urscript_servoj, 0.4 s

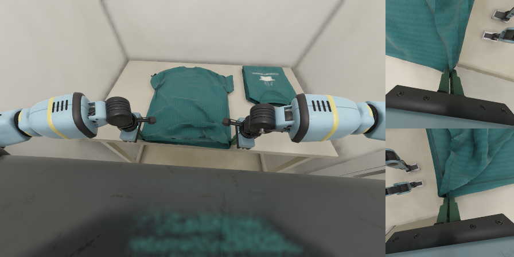R joints 103 44 -111 119 -112 62 -9, 409 -161 856, 12 12 -99, 99 0 12, 2. L joints 87 56 -91 120 61 -80 -23, 408 266 854, 12 7 -99, -99 0 -12, 5. Torso joints 467. Base. Camera 142 5 1371, 53 4 -85, 7 -100 0
servoj([1.8058, 0.7619, -1.9444, 2.0704, -1.9507, 1.0826, -0.1620]) # right
rq_move(249) # right
servoj([1.5123, 0.9852, -1.5959, 2.0962, 1.0699, -1.4010, -0.3932]) # left
rq_move(244) # left
set_torso([0.467])
set_base([0.000, 0.000, 0.0000])

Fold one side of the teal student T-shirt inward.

servoj([1.7579, 0.7437, -1.9631, 2.0580, -1.9409, 1.0810, -0.1566]) # right
rq_move(255) # right
servoj([1.4913, 0.9892, -1.6478, 2.0853, 1.0926, -1.3585, -0.4047]) # left
rq_move(239) # left
